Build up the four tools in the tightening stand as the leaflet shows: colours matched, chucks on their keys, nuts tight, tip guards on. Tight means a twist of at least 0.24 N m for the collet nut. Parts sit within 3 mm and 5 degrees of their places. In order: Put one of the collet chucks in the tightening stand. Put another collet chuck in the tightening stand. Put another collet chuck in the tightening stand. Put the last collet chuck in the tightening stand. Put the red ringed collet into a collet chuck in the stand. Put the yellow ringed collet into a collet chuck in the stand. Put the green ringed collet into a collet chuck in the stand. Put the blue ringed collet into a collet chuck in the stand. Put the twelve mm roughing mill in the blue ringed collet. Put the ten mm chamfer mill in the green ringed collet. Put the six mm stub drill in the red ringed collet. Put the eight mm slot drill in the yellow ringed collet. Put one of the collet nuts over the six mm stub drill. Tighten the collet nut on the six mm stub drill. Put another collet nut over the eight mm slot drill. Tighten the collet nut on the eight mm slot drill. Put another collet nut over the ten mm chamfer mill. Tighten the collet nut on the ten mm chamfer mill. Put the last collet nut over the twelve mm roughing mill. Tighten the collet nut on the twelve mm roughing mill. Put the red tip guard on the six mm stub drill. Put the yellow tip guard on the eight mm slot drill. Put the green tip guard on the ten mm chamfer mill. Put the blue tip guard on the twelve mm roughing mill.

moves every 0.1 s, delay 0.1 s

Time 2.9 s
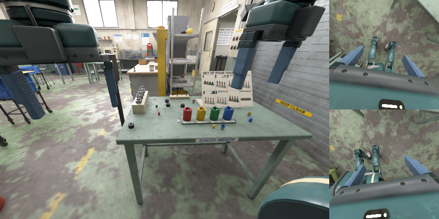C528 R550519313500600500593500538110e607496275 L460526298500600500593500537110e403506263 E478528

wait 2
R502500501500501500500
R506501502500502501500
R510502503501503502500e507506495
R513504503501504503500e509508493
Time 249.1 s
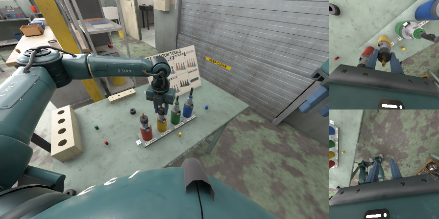C546 R598557303500600500595500469031e632526240 L496600342501600501591500459033e424536321 E512546

L499501501500521501500
L499501501500521501500
L499501501500521501500
L499501501500520501500
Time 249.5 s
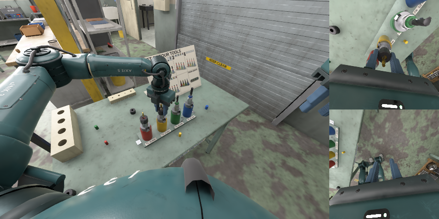C546 R598557303500600500595500469031e632526240 L496600342501600500577500437033e424536321 E512546

L500500500500498500500
hold
hold
hold
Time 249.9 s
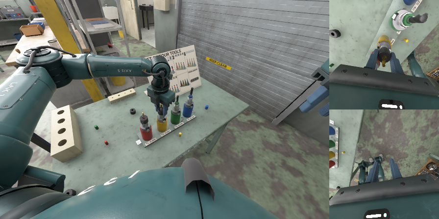C546 R598557303500600500595500469031e632526240 L496600342501600501578500437033e424537321 E512546

hold
L500500500500498500514
L500500500500498500511
hold
hold
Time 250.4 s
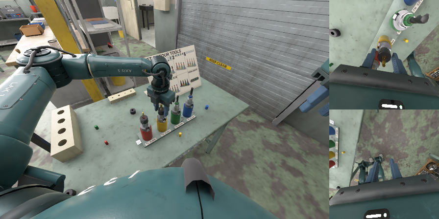C546 R598557303500600499595500469031e632526240 L496600342500600501579500438044e424537321 E512546

hold
hold
L500492500
L499483500500499500508
L498472500500493500500
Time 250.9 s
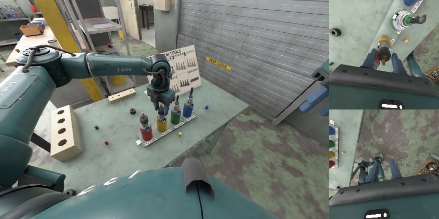C546 R598557303500600499595500469031e632526240 L496596342501600501579500439047e424535321 E512546

L496466501500485500500
L486465508500477500500
L474473516499471500500
L466493521499468500500
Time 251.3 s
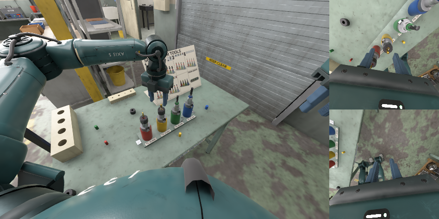C546 R598557303500600500595500469031e632526240 L490583345501600501594500466052e419529319 E512546

L463515524500468500500
L464529523500468500500e479510492
L466532522500468500500e483510493
L467533521500468500500
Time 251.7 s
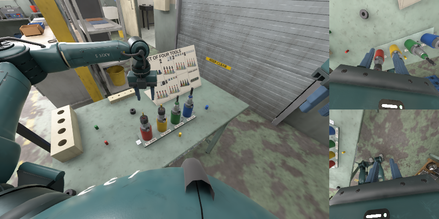C546 R598557303500600500595500469031e632526240 L472594356500600500598500520052e410533316 E512546

L468534522500468500500
L468534522500468501500
L469533523500468501500
L471532522500469500500
